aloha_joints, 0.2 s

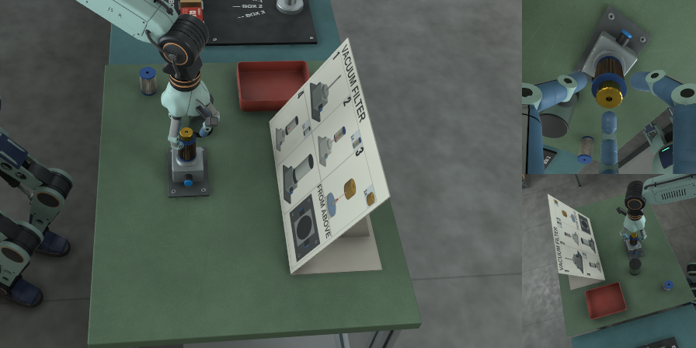R joints 4 34 69 1 68 152, 581 -36 138, -1 1 -100, -91 -41 0, 51, tips 0 -34 147, 29 17 147, -29 17 146. Torso joints 219. Camera 925 -907 1201, -12 60 -79, 96 28 6
[0.065, 0.589, 1.200, 0.020, 1.184, 2.650, 0.36, 0.000, -0.034, 0.147, 0.029, 0.017, 0.147, -0.029, 0.017, 0.146, 0.219]

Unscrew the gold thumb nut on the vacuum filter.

[0.065, 0.588, 1.201, 0.020, 1.184, 2.647, 0.24, 0.000, -0.025, 0.144, 0.017, 0.010, 0.142, -0.017, 0.010, 0.143, 0.219]
